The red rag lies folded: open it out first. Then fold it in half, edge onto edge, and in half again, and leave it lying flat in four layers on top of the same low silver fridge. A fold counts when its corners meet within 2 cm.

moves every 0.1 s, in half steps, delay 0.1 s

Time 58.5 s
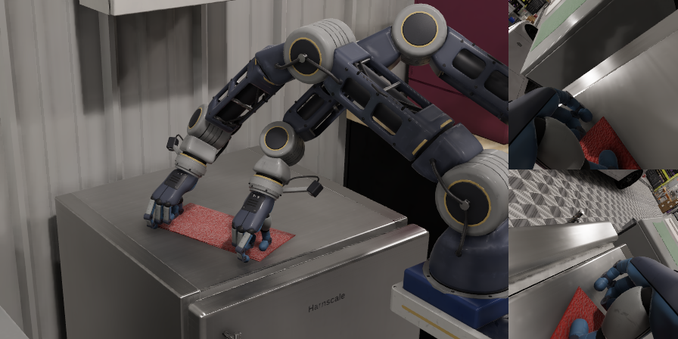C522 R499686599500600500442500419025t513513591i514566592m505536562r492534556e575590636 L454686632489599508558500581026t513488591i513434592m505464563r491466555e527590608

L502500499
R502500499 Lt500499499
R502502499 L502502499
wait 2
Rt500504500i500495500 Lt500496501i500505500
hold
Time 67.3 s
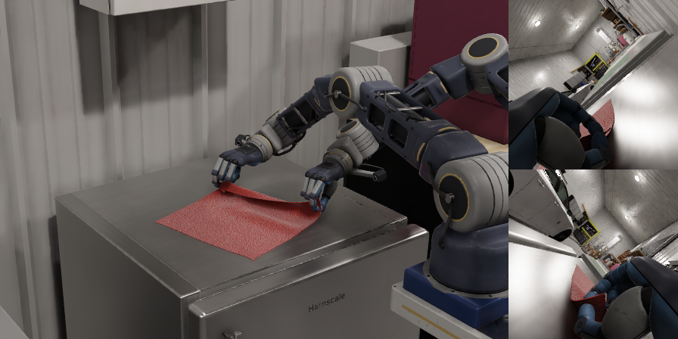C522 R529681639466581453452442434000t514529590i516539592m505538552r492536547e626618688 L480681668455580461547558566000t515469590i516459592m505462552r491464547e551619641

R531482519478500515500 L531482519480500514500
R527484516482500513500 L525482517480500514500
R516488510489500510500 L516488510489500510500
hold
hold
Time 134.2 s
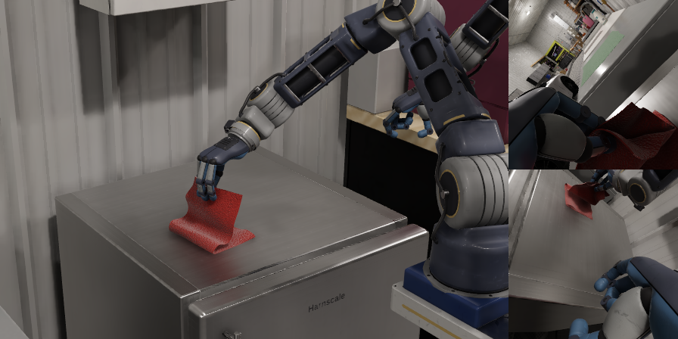C522 R578649660500600500400500498026t514513590i513565591m505536563r492534555e639546617 L475663619478595478569531566000t515470606i522459605m504457606r489462602e568579628

L510528507480500523500
R502498499 L517530512480500523500
L521532517482500519500e532566545
L521530517487500515500e524556533
R501498497 L514518511492500510500e516534519
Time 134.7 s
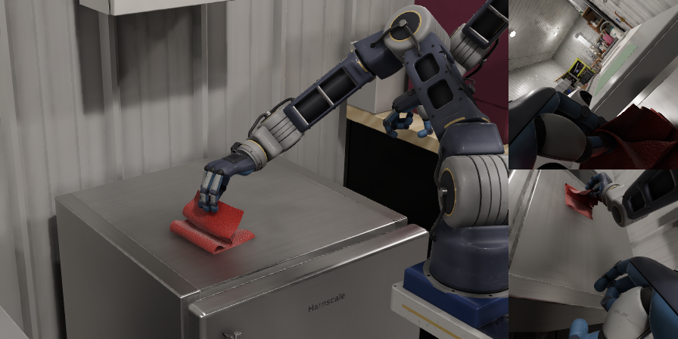C522 R578649660500600500400500498026t514513590i513565591m505536563r492534555e639546617 L477671622461584462561554558000t515470606i522459605m504457606r489462602e577596642

L505504502497500503500e505512506
hold
hold
L500498500
hold
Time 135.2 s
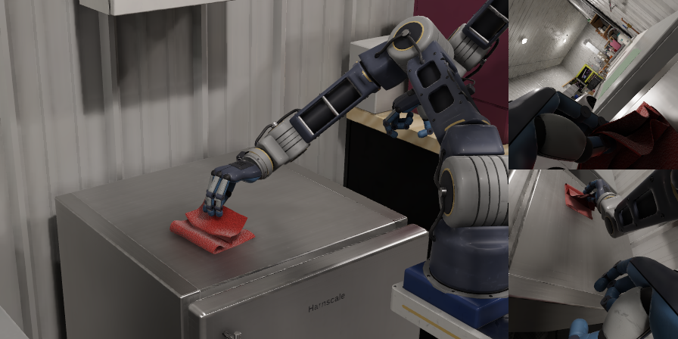C522 R578649660500600500400500498026t514513590i513565591m505536563r492534555e639546617 L478672623459582460560557557000t515470606i522459605m504457606r489462602e577598642

hold
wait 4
L494476492509500491500
L486456484519500480500
L482452480522500476500
L479458479522502476500
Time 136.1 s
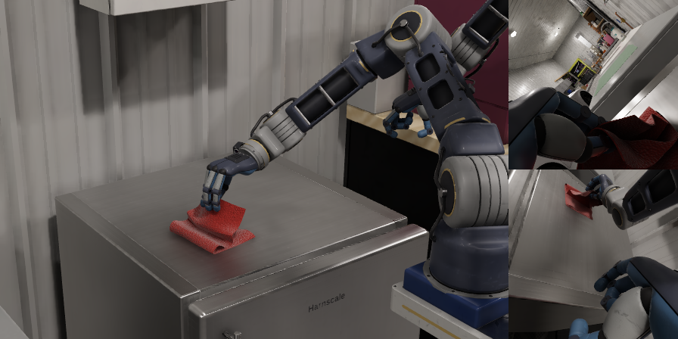C522 R578649660500600500400500498026t514513590i513565591m505536563r492534555e639546617 L477667621467589468565546561000t515470606i522459605m504457606r489462602e572585634

L478464477523500478500
L475466474523500478500
L471470471522500476500
L470474468522500476500
L466478465522500476500
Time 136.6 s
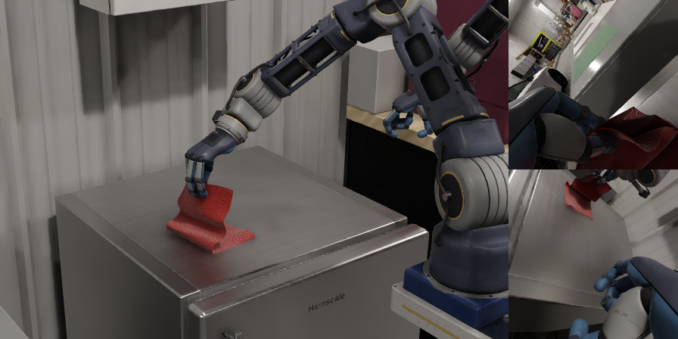C522 R578649660500600500400500498026t514513590i513565591m505536563r492534555e639546617 L470658615488599488572517568000t515470606i522459605m504457606r489462602e559570615

L466480465521500479500
L478488477512500488500
hold
L502498499
R502498499
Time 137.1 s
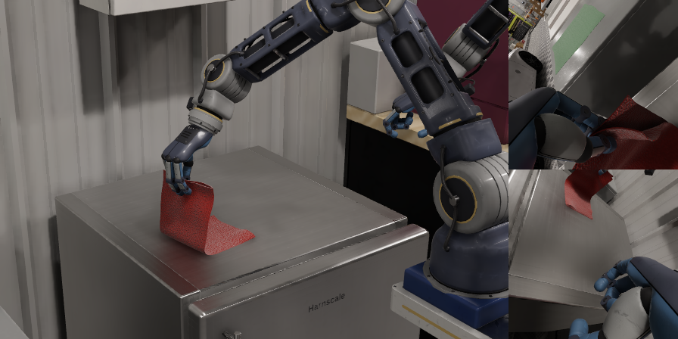C522 R578649660500600500400500498026t514513590i513565591m505536563r492534555e639546617 L465656610500600500573500569000t515470606i522459605m504457606r489462602e552567606

hold
hold
hold
L502498499
hold
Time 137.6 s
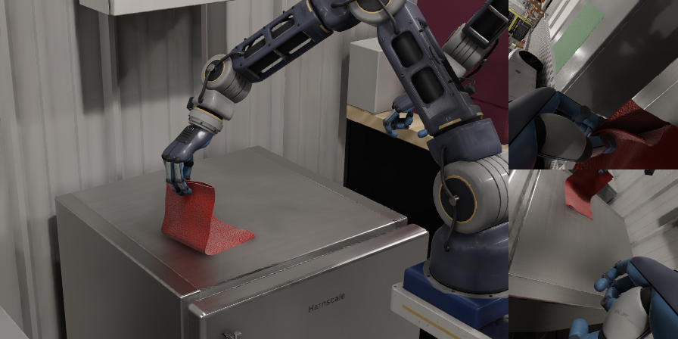C522 R578649660500600500400500498026t514513590i513565591m505536563r492534555e639546617 L465655610500600500573500569000t515470606i522459605m504457606r489462602e552567606

hold
hold
hold
hold
hold
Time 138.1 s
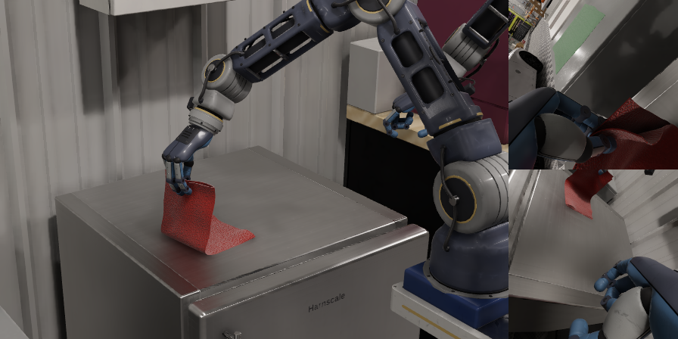C522 R578649660500600500400500498026t514513590i513565591m505536563r492534555e639546617 L465655610500600500573500569000t515470606i522459605m504457606r489462602e552567606

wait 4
L510508507492500510500
L520516515482500519500
L524518520478500524500
L524518518479500525500
L526522519478500524500
